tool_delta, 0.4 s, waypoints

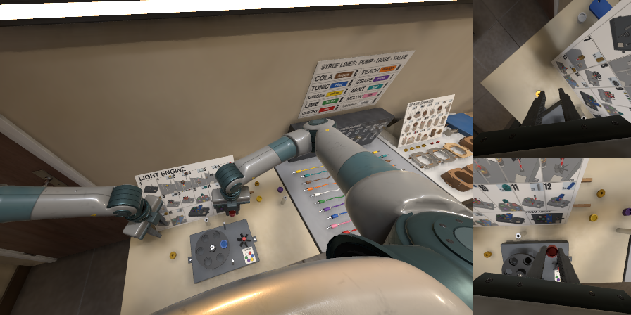R -18 655 254, 1 100 0, 99 -1 10, 28. L -301 663 188, 0 100 0, 24 0 97, 35. Base. Camera 810, 0 76 65, 100 0 0

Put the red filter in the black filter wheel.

R434432508500500500491 L500500500500500500500 B500500500
